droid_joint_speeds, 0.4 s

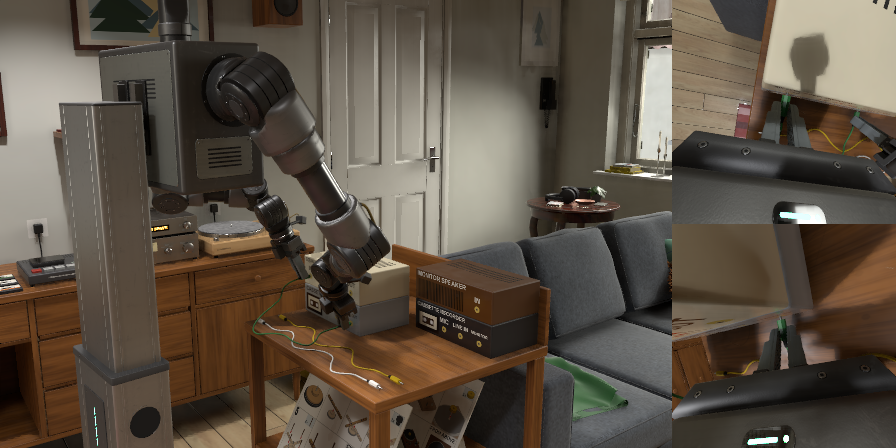R joints 34 6 -76 68 -18 -46 107, 502 40 37, 43 29 -86, -10 -93 -36, 10. L joints 27 35 -42 93 -57 -47 96, 524 249 123, 38 -15 -91, -11 -99 12, 11. Torso joints 934. Base. Camera -582 -1258 645, 62 76 -20, 77 -64 -1

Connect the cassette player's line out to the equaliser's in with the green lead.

[0.00, 0.01, 0.00, 0.00, 0.01, 0.02, -0.02, 1.00, 0.01, -0.01, 0.00, -0.01, -0.01, 0.00, 0.00, 1.00, 0.000, 0.000, 0.000, 0.000]
